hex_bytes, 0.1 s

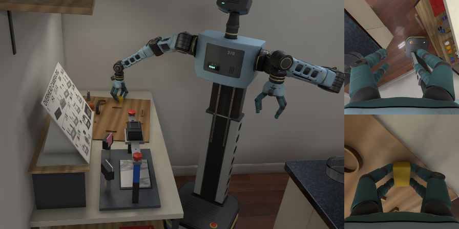R -273 945 2005, 0 100 0, 73 0 69, 27, tips 18 -21 130, 19 22 131, -19 22 130, -19 -21 130. L 454 578 1213, 0 100 0, -89 0 46, 60, tips 19 38 131, 19 -38 131, -19 -37 131, -19 38 131. Base. Camera 978, 4 46 89, 100 -9 0

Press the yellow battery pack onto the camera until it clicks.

7FB8007D1800800800E4F80080080080080080080080080080080080080080080080080080075D800800800800800800800800800800800800800800800
